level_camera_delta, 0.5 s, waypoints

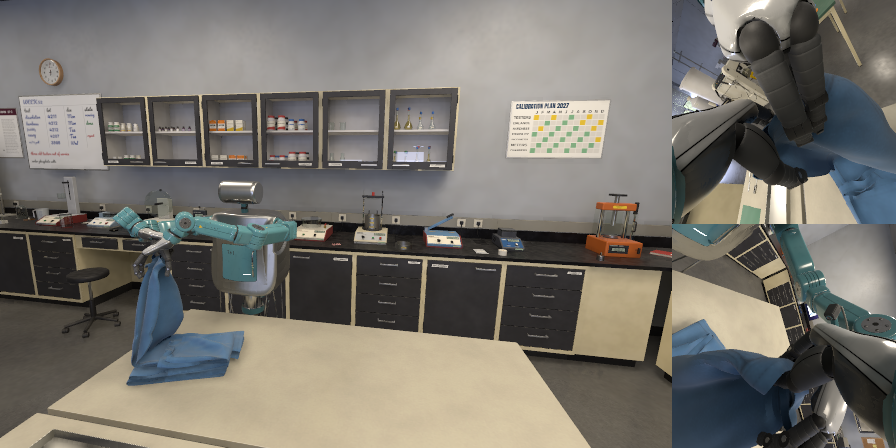R -661 363 1172, 28 88 -38, 95 -20 25, 1, tips 15 36 125, 22 52 126, 5 53 127. L -665 396 1111, 0 99 -13, 96 4 28, 68, tips 15 -7 124, 21 -88 125, 4 -93 125. Base. Camera 778, 0 18 98, 100 -1 0

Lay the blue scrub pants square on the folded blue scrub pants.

R500499500500500500499t505533486i497479490m500488493 L501498501500501500484t500492500i500510500m500510500 B500500500
